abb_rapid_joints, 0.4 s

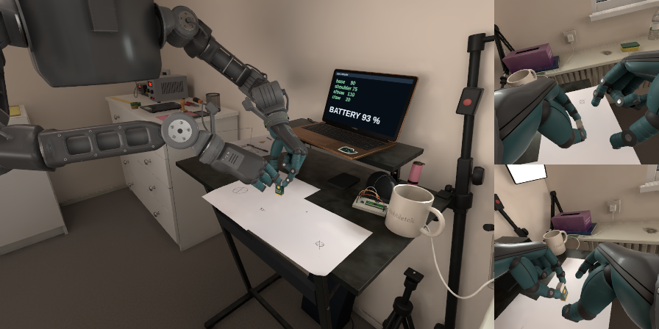R joints 48 13 -70 87 -147 41 -102, 537 177 124, -11 69 -71, 99 16 -1, 33, tips 15 13 125, 15 80 126, 6 43 74, -10 40 67. L joints 19 51 -33 113 34 -58 62, 542 225 105, 7 -36 -93, -98 -19 0, 5, tips 15 -32 124, 16 -61 125, 7 -44 63, -10 -42 56. Torso joints 496. Camera 940 -208 413, -70 58 -42, 63 77 0
T_ROB_R: MoveAbsJ [47.7,13.0,-70.2,86.5,-147.4,40.6,-101.7], vmax, fine, tool0;
T_ROB_R: g_MoveTo 33.2;
T_ROB_R: Set_thumb [15.2,13.5,124.7];
T_ROB_R: Set_index [15.4,80.0,125.5];
T_ROB_R: Set_middle [6.4,43.3,74.4];
T_ROB_R: Set_ring [-10.0,40.3,66.5];
T_ROB_L: MoveAbsJ [18.7,51.0,-33.4,113.2,33.8,-58.2,61.6], vmax, fine, tool0;
T_ROB_L: g_MoveTo 5.5;
T_ROB_L: Set_thumb [15.3,-32.3,123.9];
T_ROB_L: Set_index [16.1,-61.1,125.3];
T_ROB_L: Set_middle [6.5,-44.4,63.4];
T_ROB_L: Set_ring [-10.0,-42.2,56.5];
Set_torso [495.6];

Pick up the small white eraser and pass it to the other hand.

T_ROB_R: MoveAbsJ [47.4,11.2,-70.4,85.0,-148.8,40.4,-101.0], vmax, fine, tool0;
T_ROB_R: g_MoveTo 33.4;
T_ROB_R: Set_thumb [15.2,13.2,124.7];
T_ROB_R: Set_index [15.4,80.2,125.5];
T_ROB_R: Set_middle [6.4,43.3,73.8];
T_ROB_R: Set_ring [-10.0,40.3,66.7];
T_ROB_L: MoveAbsJ [16.9,54.3,-32.4,115.3,37.5,-56.6,59.6], vmax, fine, tool0;
T_ROB_L: g_MoveTo 0.0;
T_ROB_L: Set_thumb [16.8,-44.1,120.2];
T_ROB_L: Set_index [17.4,-49.8,121.6];
T_ROB_L: Set_middle [6.5,-44.5,63.3];
T_ROB_L: Set_ring [-9.9,-42.2,56.4];
